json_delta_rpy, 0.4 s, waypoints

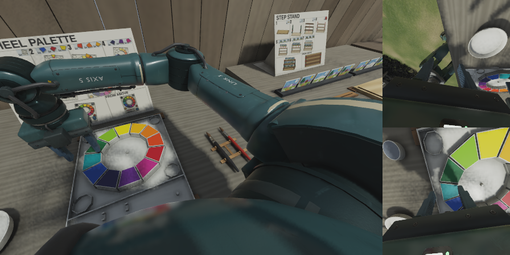R 451 40 55, 2 1 -100, -20 -98 -1, 55. L 286 326 156, -32 -20 -93, 73 -68 -10, 58. Base. Head -39 46. Camera 92 -51 377, 54 -44 -72, -63 -78 0

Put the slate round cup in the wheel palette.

{"right": {"position": {"x": 63.5, "y": 36.1, "z": -2.1}, "rotation": {"roll": 0.4, "pitch": -4.4, "yaw": 25.6}}, "base": {"forward": 0.0, "left": -0.1, "turn_left": 0.0}, "head": {"pan": 0.1, "tilt": 0.0}}
